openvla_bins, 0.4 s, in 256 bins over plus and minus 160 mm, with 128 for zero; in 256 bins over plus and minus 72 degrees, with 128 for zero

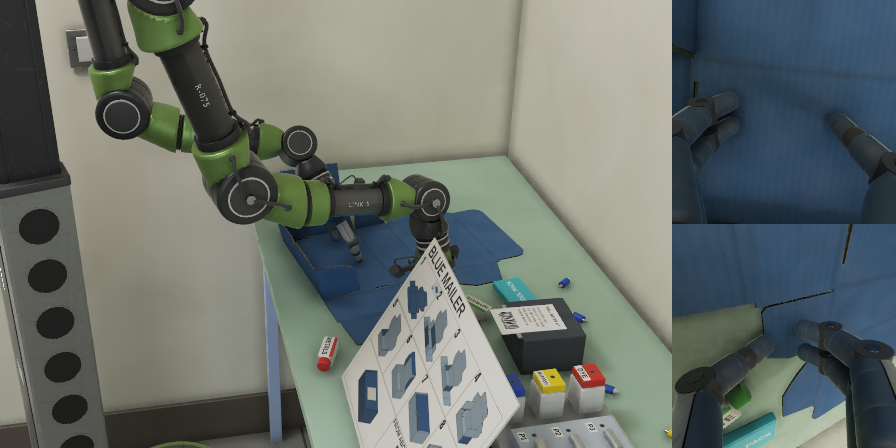R 176 125 1878, -2 52 86, -40 -79 47, 18, tips 0 -17 145, 12 17 146, -12 18 147. L 25 41 2034, 34 72 61, 38 49 -79, 76, tips 0 47 145, 12 -46 147, -12 -46 146. Base. Camera 1043, 0 -87 -48

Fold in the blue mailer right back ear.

127 125 130 128 128 128 42 128 127 128 128 128 128 128 128 128 128 128 128 128 128 128 163 128 128 128 128 128 128 128 128 128 128 128 128
